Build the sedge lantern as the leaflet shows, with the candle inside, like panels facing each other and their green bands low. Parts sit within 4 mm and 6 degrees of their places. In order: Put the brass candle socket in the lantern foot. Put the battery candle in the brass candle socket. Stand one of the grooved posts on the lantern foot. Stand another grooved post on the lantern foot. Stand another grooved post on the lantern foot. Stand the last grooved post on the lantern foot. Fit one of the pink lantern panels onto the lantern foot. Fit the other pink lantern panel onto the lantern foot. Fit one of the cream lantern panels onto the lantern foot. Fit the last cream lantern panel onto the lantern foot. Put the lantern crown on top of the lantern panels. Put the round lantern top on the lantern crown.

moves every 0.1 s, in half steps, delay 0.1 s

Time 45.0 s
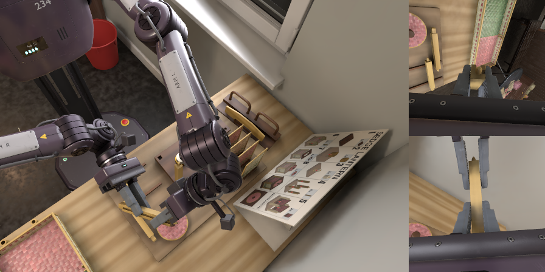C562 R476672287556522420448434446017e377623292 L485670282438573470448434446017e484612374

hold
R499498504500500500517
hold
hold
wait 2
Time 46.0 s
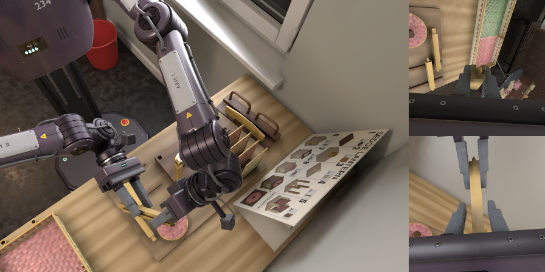C562 R476671290556522420448434446034e376626292 L485670282438573470448434446017e484612374

R472484567509502497500
R464496576515506496489e478588513
R464524561525510496500e477584517
R467554542531512495500e477570521
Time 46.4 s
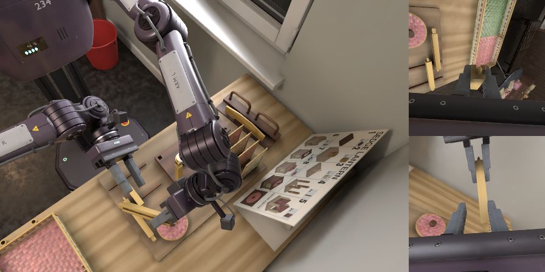C562 R469672303553531421444442440027e370644294 L485670282438573470448434446017e484612374

R471566534533512495500e477558521
R471568534535512493500e475554520 L499500508
R471568534535512493500 L499500522494504497500
R470566536533512495500 L498500540489510492500
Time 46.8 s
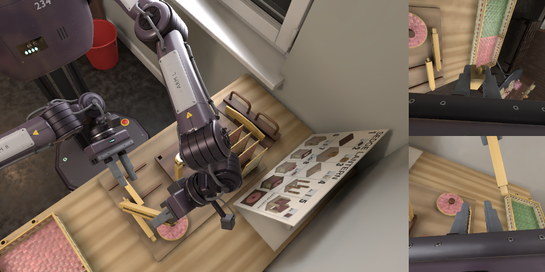C562 R462687310548549427436462433023e364657299 L485671283439573470447434448017e486611375

R472566536533512495500 L497500558483518489500
R472566536535512495500 L497500570480524487500
R472566536535512493500 L499500575478526487500
R470566536535510493500 L497500574478526487500e559516580
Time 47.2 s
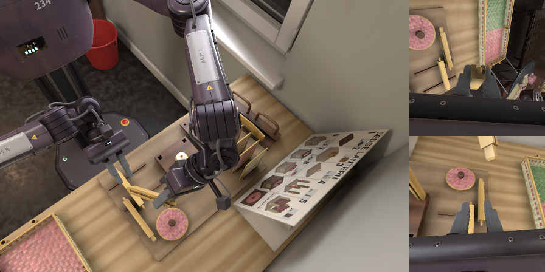C562 R457702318544565438429483432023e356666305 L485671296441574468433433467017e504611393

R473562532533510495500 L497500572478526487500
R478556527527510496500 L497500570478526487500
R488550514517506496500 L500502569478526487500
R495544503508502499500 L502506565478524487500
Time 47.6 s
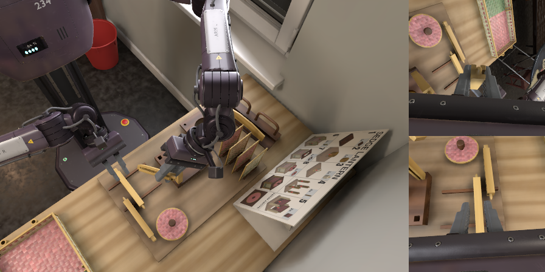C562 R452715324543575449424499435023e350671309 L486671312443575466422438493017e513614411

R500524498 L507508560478524485500
L512510554478526485500
L517512551478526487500
L519516545478524487500
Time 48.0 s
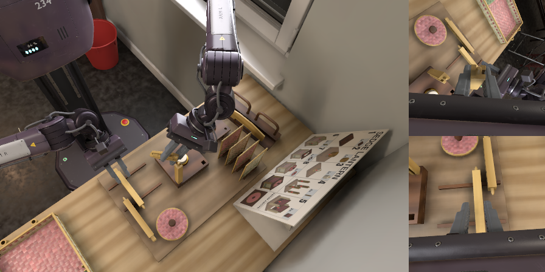C562 R452718323542576450424500435023e350670309 L489674324445575464417448519017e517615425

L522520542476524484500
L527522536476526484500
L532524531478526487500
L534528527478524487500
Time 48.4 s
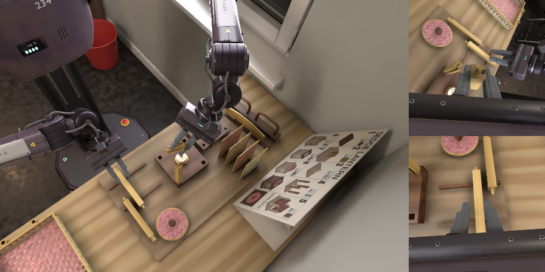C562 R452718323542576450424500435023e350671309 L495679332446574461418463543017e518616434

L537530526478524485500
L539530524476524484500
L539530522476524484500
L539530522478524485500
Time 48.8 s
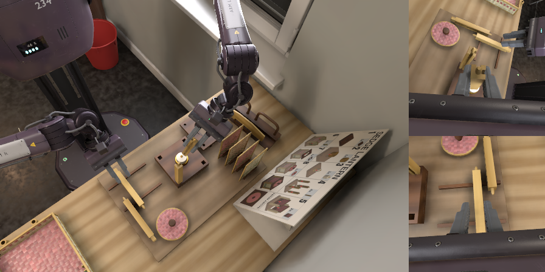C562 R452718323542576450424500435023e350671309 L504686337447573457424481563017e518617439

L537528522478524485500
L533528519480522487500
L524530516485516490500
L513530508491510495500
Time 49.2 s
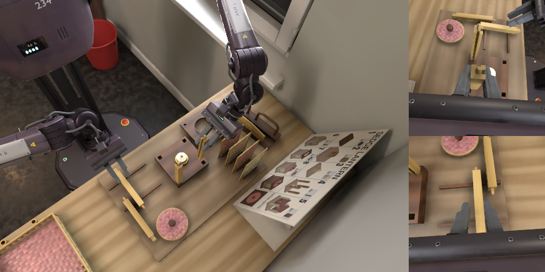C562 R453718323542576450424500435023e350671309 L512693341446572455435498576017e518618440

L503518505496504497500
L498504502
hold
hold
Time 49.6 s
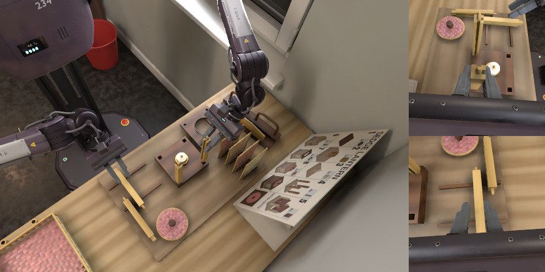C562 R452718323542576450424500435023e350671309 L513695341446571455436500577017e518619440

hold
L498498500
R498500500
hold
hold
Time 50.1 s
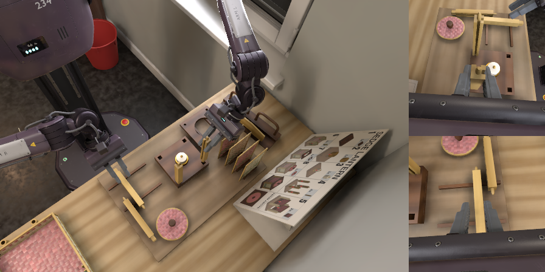C562 R453718323542576450424500435023e350670309 L513695341446571455436500577017e518619440

hold
L498502500
L498504498
L499506496
L499506496502500498500
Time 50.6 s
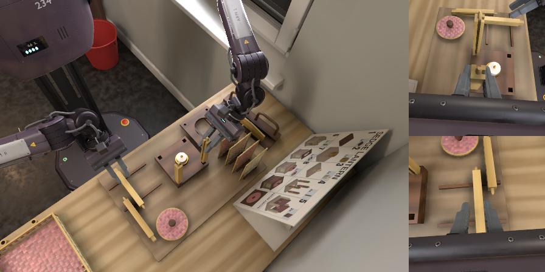C562 R453718323542576450424500435023e350670309 L513697341446571455436500577017e518619439

L496506499
L496506501
L498508502
L498508502
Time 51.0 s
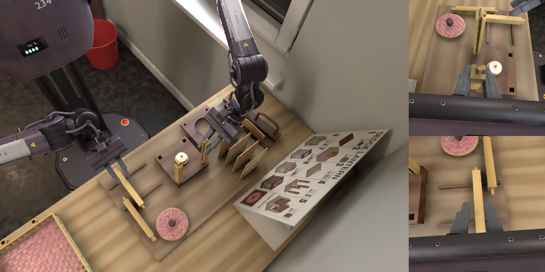C562 R452718323542576450424500435023e350670309 L513698340447572456436500577017e518620438

L498508502
L498508502
L496508499
L496508499
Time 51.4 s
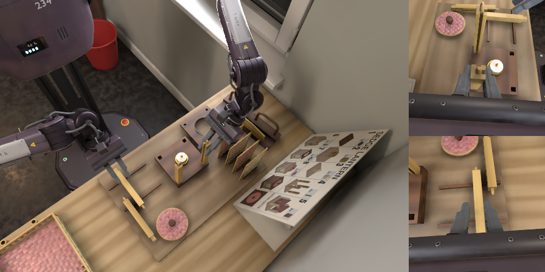C562 R452718323542576450424500435023e350670309 L513701340447572456436500577017e518621437

L496508501
L498508502500502500515
hold
L496500499500500500500
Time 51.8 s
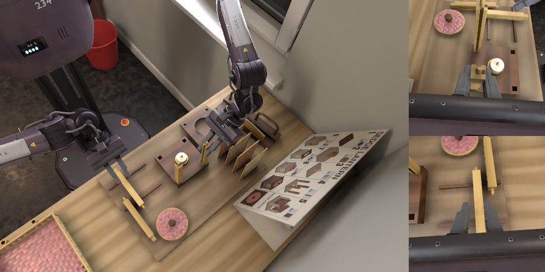C562 R452718323542576450424500435023e350670309 L513703340446572456437500577017e518621436

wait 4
L498498502
hold
hold
hold
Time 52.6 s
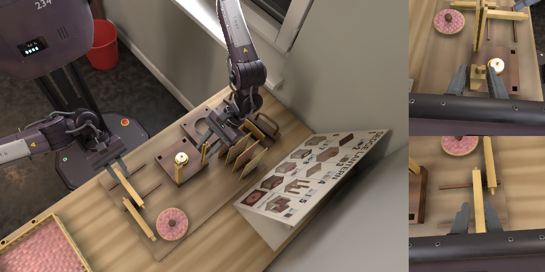C562 R452718323542576450424500435023e350670309 L513703341446572456436500577032e518621437

hold
hold
L499496496
hold
hold
L496498499
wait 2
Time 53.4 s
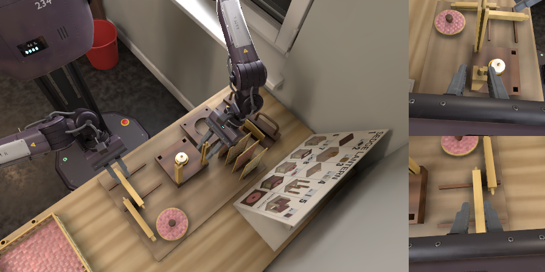C562 R452718323542576450424500435023e350670309 L513702340446572456436500577032e518621436

R498510498
R499526494
R501534490
R503536490
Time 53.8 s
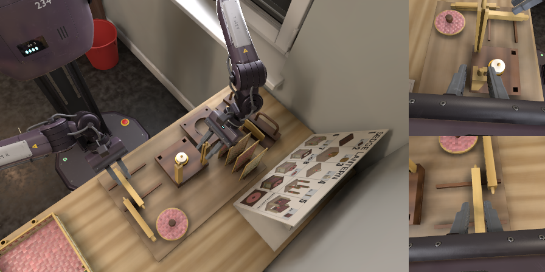C562 R453723322542575450424500435023e352668307 L513702340446572456436500577032e518621436

R503534494
R503530496
R501520496
hold
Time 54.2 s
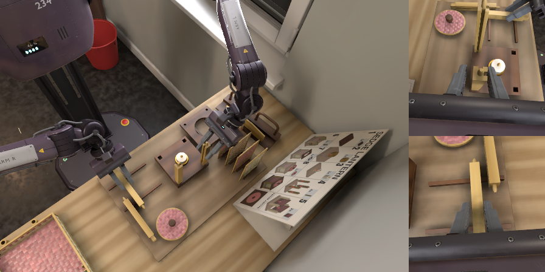C562 R454729321542575450424500435023e355666305 L513702340446572456436500577032e518621436

hold
R498498500500500498477
hold
R498498500500500500500
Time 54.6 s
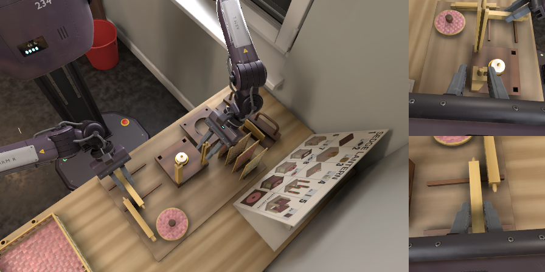C562 R454729320543575450424500435023e355665304 L513702340446572456436500577032e518621436

hold
hold
hold
hold
R498484502 L505488507
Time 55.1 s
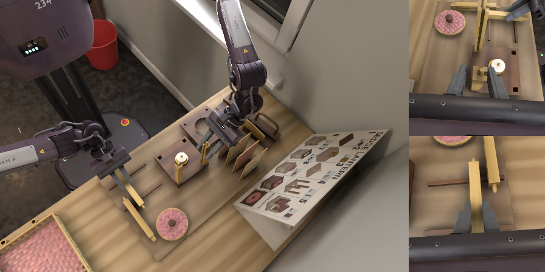C562 R454729320542575450424500435017e355666304 L513702340446572456436500577032e518621436

R500462502 L517470519
R503440496497496493500 L527448524502498502500
R512426490492488485500 L527428524507494507506
R523422483489482478500e499428451 L520416517512488514500
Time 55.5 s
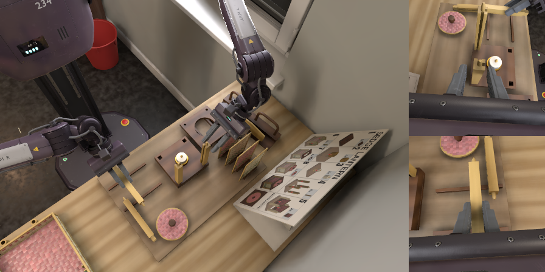C562 R456717320549572450427502432017e352663303 L519692344446572456435497576032e518617439

R527428480490482474500e510408447 L511406508517484519500
R525432480488480474500e518396450 L506404501519484521500
R525432480488480474500 L500404498521482523500
R523432481488480472500 L491416491521482523500
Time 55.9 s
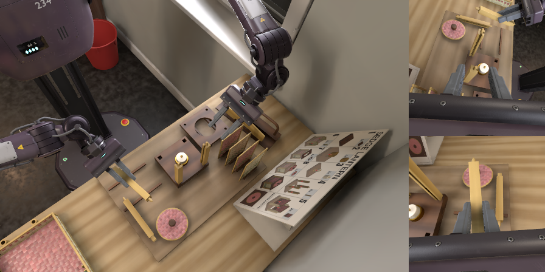C562 R462702315568556453439509421017e355641292 L521672345440569459428476564038e517609437

R523432481488480472500 L481430479519482523500
R523430479488480474500 L469450463519482523500
R523430481488482474500e482480497 L457468449521482523500
R523432483488482472500e471498502 L445484437521482523500
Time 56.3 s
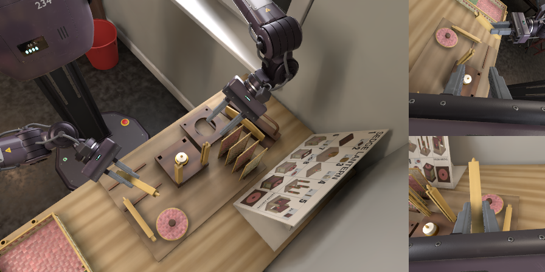C562 R468687311584537460453512412017e354630290 L516660337434564460426454549038e516607429

R521434483488482474500e476496500 L438492430519482523500
R516444486489484478500e484488500 L436496428519482523500
R511458492493488483500e490498500 L438496428519482523500
R507476497496494489500e490508502 L440496428519482521500
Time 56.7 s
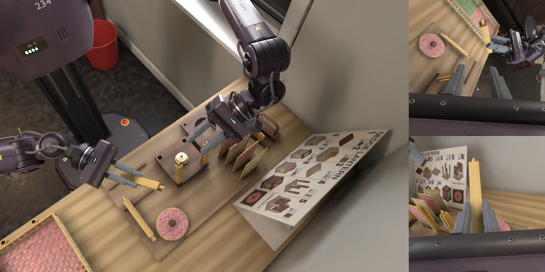C562 R472675308593519468466511407017e349629290 L502659321429558460430435530038e515613419

R500490498e494504501 L441498432519482521500
L450498444515484519500
L464496458510488514500
L479496477505492507500
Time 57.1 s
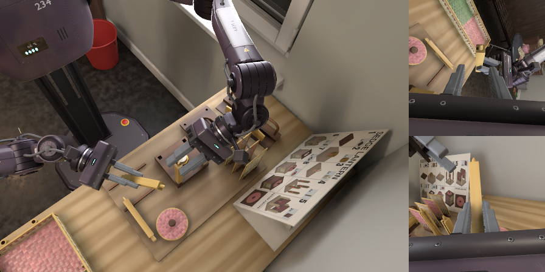C562 R472674307593517469467511406017e348629290 L492659308426553459438423514038e513618410

L491498495
L495498503
hold
hold
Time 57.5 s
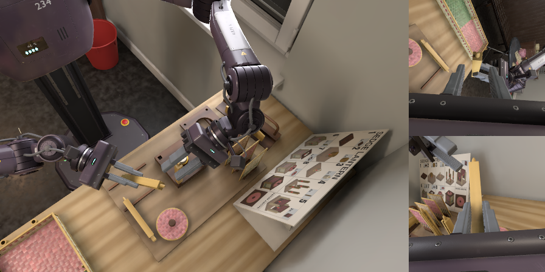C562 R472674307593518469467511406017e348629290 L491659307426552458438423512038e513619409

hold
hold
L499500504
hold
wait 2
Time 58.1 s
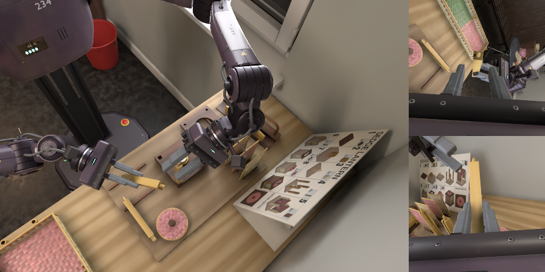C562 R472674307593518469467511406017e349629290 L491659307426553458438423512038e513619410

L479510495
L460524486
L452528481500502500500
L455526479
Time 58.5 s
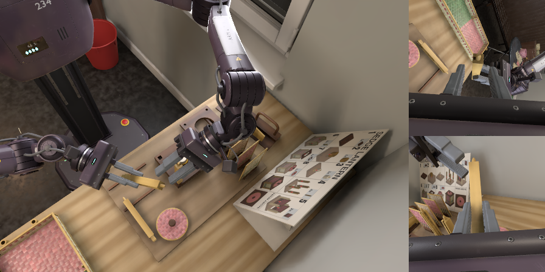C562 R472674307593518469467511406017e349629290 L485663305426553458438422513038e512623408

L460524482500500500500
L468520487
R499498504 L481508493
hold
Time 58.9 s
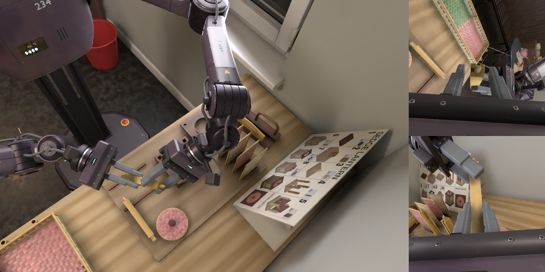C562 R472674307593518469467511406017e349629290 L478668301426553459438422512038e511626406

hold
L499498504500500500462
hold
hold
hold
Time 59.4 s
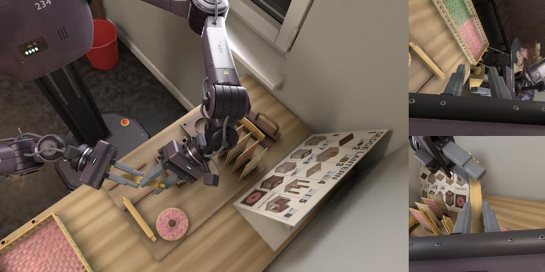C562 R472674307593518469467511406017e349629290 L478668301426553459438422512022e511626406

hold
L498498502
R498500502500498500517
hold
hold
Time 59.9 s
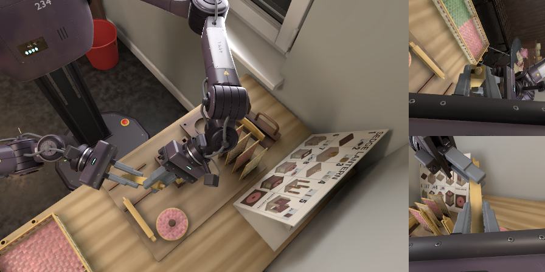C562 R472674307594517469467511406017e348629290 L478668301426553458438422512017e511626406

R499500504500500500500
hold
hold
R495496503
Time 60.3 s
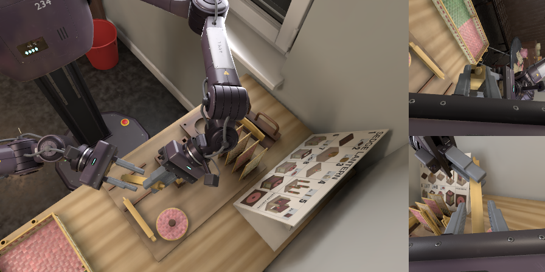C562 R472674307594517469467511406034e349630290 L478668301426553459438422512017e511626406

R479486507
R458476512 L499500506
R441478515501504506500 L501506520495504495500
R437490515504508511491e439500513 L506512537490510488500
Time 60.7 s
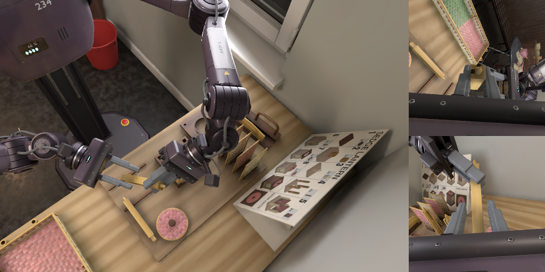C562 R466671309593518469467511406034e340628291 L479668302426553459438423513017e512626407

R458522508509514518500e468510509 L512518556484514483500
R484554498511518524500e510510500 L516524567481516479500
R499568492512518528500e534506491 L521530572481518479500
R501572492512520528500 L523530574481520479500
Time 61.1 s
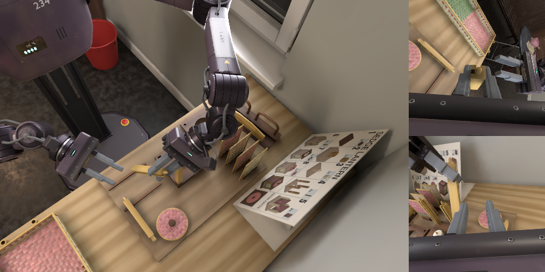C562 R459678309586534461455512411025e339630291 L482673314429558459430435529017e516626420

R497568493512520526500 L519526574481520477500
R493568495512518526500 L517526573479518477500
R491566493512520528500 L517526571479518477500
R493568495512520528500 L517528571481520477500
